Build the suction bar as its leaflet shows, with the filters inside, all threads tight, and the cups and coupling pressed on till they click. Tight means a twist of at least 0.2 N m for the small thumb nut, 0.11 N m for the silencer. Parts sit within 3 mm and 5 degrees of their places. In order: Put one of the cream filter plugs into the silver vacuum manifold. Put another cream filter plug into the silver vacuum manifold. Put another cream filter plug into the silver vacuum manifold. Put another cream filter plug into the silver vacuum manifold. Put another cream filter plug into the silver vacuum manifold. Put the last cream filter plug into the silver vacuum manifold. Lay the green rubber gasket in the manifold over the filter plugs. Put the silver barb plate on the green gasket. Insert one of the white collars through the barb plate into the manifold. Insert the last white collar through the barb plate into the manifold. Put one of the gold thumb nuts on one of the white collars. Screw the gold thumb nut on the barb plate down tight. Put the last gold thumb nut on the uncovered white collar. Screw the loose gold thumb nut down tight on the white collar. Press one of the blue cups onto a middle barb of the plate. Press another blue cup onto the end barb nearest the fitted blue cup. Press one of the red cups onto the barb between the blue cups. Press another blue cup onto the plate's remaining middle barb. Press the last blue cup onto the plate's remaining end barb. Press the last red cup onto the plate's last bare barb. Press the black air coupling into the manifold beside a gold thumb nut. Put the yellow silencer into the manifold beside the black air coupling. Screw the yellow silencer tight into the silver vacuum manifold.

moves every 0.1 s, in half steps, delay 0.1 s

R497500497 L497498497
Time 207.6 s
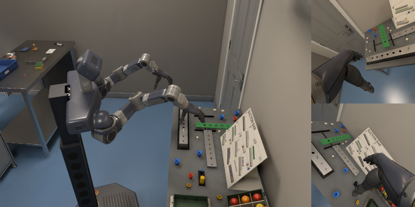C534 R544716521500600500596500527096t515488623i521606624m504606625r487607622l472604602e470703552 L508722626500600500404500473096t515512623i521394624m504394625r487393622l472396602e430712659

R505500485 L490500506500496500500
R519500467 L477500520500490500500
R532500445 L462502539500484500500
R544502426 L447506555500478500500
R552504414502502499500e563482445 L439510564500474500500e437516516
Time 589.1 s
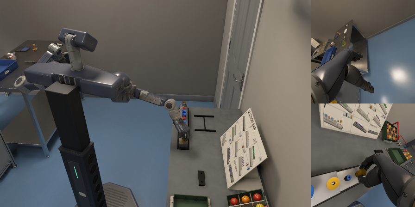C534 R540775553500600501556501417017t515532624i523563624m506563624r490540563l479539557e452713602 L324710674501600500525500403096t515512623i521394624m504394625r487393622l472396602e284699599

R500500497500588500500r500500497l500500498
R502500496500590500500r500500497l500500498
R500500494500560500500l500500498e553486496
R499498496500522500500r500501497l500501498
hold
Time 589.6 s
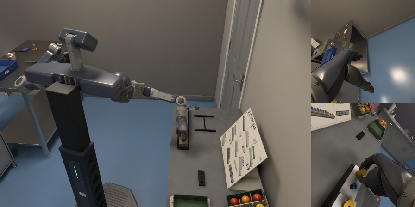C534 R540775553500600500500500400017t514532624i523563625m506564624r490540558l479540553e465710601 L325710674500600500525500403096t515512623i521394624m504394625r487393622l472396602e284699599

hold
R499500496501544502500m500488495r500501499l500501499
R499500496500582500500e582476484
R499500496500560500500
Rt508528488r500501499l500501499
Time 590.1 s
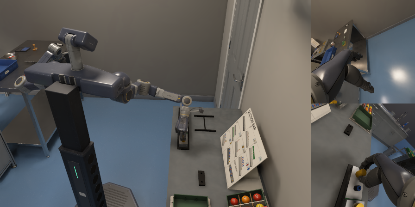C534 R541775553500600500462500407016t511532623i524562624m507564624r490542557l478541552e476707599 L325710674500600500525500403096t515512623i521394624m504394625r487393622l472396602e284699599

R495498497503504500500
hold
R496500495500506500500
R497500497500530500500t510529488m499487495r499501500
R496500498503550500500
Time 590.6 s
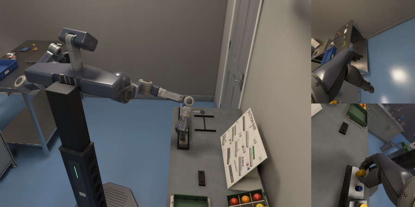C534 R540775553501600499452500412016t511532623i524562624m507564624r490543556l478542551e479706598 L324710674500600500525500403096t515512623i521394624m504394625r487393622l472396602e284699599

R496500495503538500500t511529488
hold
Rt513529488
hold
R496500498501506502500
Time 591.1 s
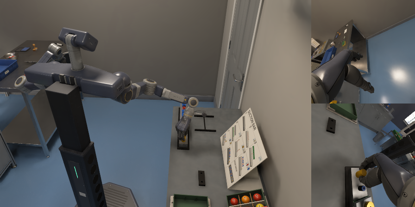C534 R540775553501600500439500421016t511532623i524561624m507564625r489543556l478542551e484705596 L325710674500600500525500403096t515512623i521394624m504394625r487393622l472396602e284699599

R496500498503526500500e525486492
R496500498502542499500t514529487m499486494
R496500498500532500500
hold
Rt518529487
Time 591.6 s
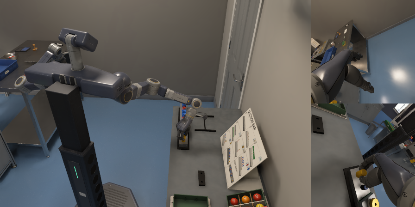C534 R541775553500600499424500435015t509532623i524561624m507564625r489543556l478542551e490703594 L325710674500600500525500403096t515512623i521394624m504394625r487393622l472396602e284699599

hold
Rt515522492i498492497m499489496
R494500500503502500500t505508498i499497499m499496499
Rt500499500i500501500m500501500
Rt500498500i500502500m500502500
R497500500t500498500i500503500m501504500
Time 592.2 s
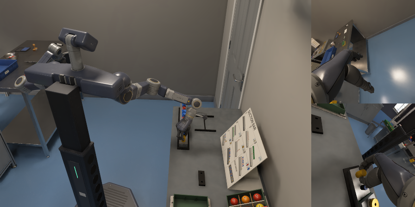C534 R540775553500600500423500436020t509529624i525562624m507565625r489543556l478542551e490703593 L325710674500600500525500403096t515512623i521394624m504394625r487393622l472396602e284699599

Rt500497500i500504500m500505500
Rt503491500i500509500m500507500r500498503l501498503
Rt505492501i499508501m499504501r500499503l500499503
Rt505495501r500498507l500499504
Rr500500504l500499502
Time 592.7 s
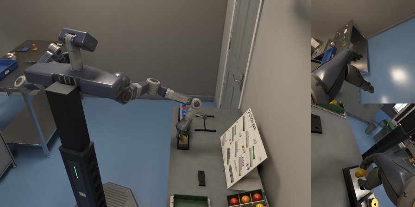C534 R540775553500600500423500436037t513520624i524572625m506573626r490541560l478541554e490703593 L324710674500600500525500403096t515512623i521394624m504394625r487393622l472396602e284699599

R499496498r500500504l501498504
R499480498t501500500r500500502l501499504
R499460498r500500502
R500442497500492500500r500500502e490472516
R500430497500482500500e480468523
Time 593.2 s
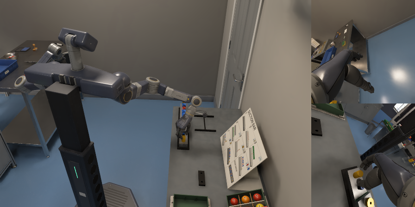C534 R540767553500600500425500434037t515521624i524572625m506572626r490541565l478539559e488699596 L324710674500600500525500403096t515512623i521394624m504394625r487393622l472396602e284699599

R499428498500474500500r500499501e471472525
R499428498500468500500l500500501e470478524
R502428499500466500500e469478522
R500430497500466500500e470476521
R500432497500468500500e469476519
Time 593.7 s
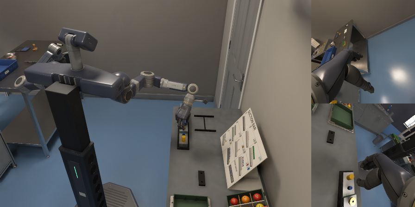C534 R540747553500600501447501415037t515520624i524572625m506572626r490540566l478539560e480692602 L324710674500600500525500403096t515512623i521394624m504394625r487393622l472396602e284699599

R500436497500470500500e472476517
R500448497498476501500
R500464497498482501500
R502482499500490500500
hold
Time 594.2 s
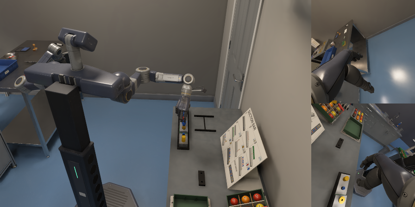C534 R540735553500600501465501406037t515520624i524572625m506572626r490540566l478539560e475688605 L324710674500600500525500403096t515512623i521394624m504394625r487393622l472396602e284699599

hold
hold
hold
hold
hold
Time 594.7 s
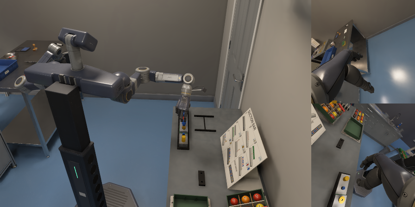C534 R540735553500600501465501406037t515520624i524572625m506572626r490540566l478539560e475688605 L324710674500600500525500403096t515512623i521394624m504394625r487393622l472396602e284699599

hold
hold
hold
hold
hold
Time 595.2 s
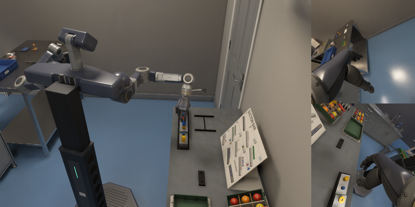C534 R540735553500600501465501406037t515520624i524572625m506572626r490540566l478539560e475688605 L324710674500600500525500403096t515512623i521394624m504394625r487393622l472396602e284699599

done
